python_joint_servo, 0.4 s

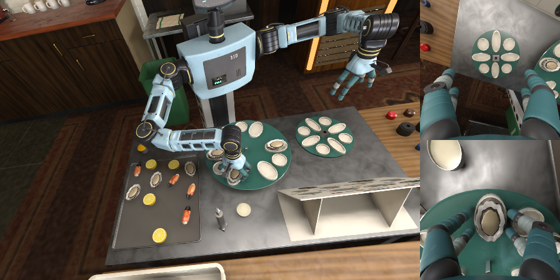R joints 71 42 -75 104 -104 95 17, 463 -150 78, 0 0 -100, -74 -68 0, 57, tips 19 -37 131, 19 36 131, -19 36 131, -19 -36 131. L joints 110 68 -88 98 -80 109 -58, 451 355 272, 0 0 -100, 0 -100 0, 112, tips 19 66 131, 19 -66 131, -19 -66 131, -19 66 131. Torso joints 660. Base. Camera 864 -310 824, -63 14 -77, 39 91 -15
right.servo_j([1.232, 0.729, -1.314, 1.812, -1.811, 1.654, 0.296])
right.gripper.move(0.057)
right.move_thumb(0.019, -0.037, 0.131)
right.move_index(0.019, 0.036, 0.131)
right.move_middle(-0.019, 0.036, 0.131)
right.move_ring(-0.019, -0.036, 0.131)
left.servo_j([1.916, 1.194, -1.543, 1.712, -1.390, 1.897, -1.021])
left.gripper.move(0.112)
left.move_thumb(0.019, 0.066, 0.131)
left.move_index(0.019, -0.066, 0.131)
left.move_middle(-0.019, -0.066, 0.131)
left.move_ring(-0.019, 0.066, 0.131)
torso.move(0.660)
base.move(0.000, 0.000, 0.000)

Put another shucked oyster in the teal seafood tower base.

right.servo_j([1.289, 0.772, -1.261, 1.859, -1.737, 1.731, 0.298])
right.gripper.move(0.058)
right.move_index(0.019, 0.037, 0.131)
right.move_middle(-0.019, 0.037, 0.131)
right.move_ring(-0.019, -0.037, 0.131)
left.servo_j([1.916, 1.194, -1.542, 1.713, -1.390, 1.897, -1.020])
